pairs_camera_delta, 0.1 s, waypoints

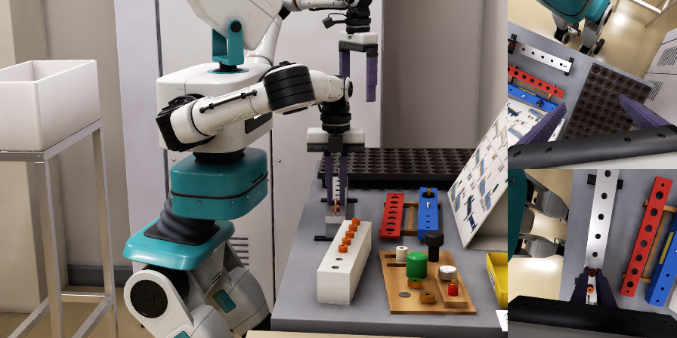R 191 71 1833, 3 97 25, 99 1 -13, 16. L 281 -204 2143, 3 97 25, -38 -22 90, 128. Base. Camera 615, -3 -97 -25

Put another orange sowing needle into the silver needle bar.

R: position x=+0 y=+10 z=+3 rotation rx=+0.1 ry=-0.5 rz=-0.2 grip=-16 | L: position x=+1 y=+0 z=+0 rotation rx=+0.0 ry=+0.8 rz=+0.1 | base forward=+0 left=+0 turn_left=+0.0
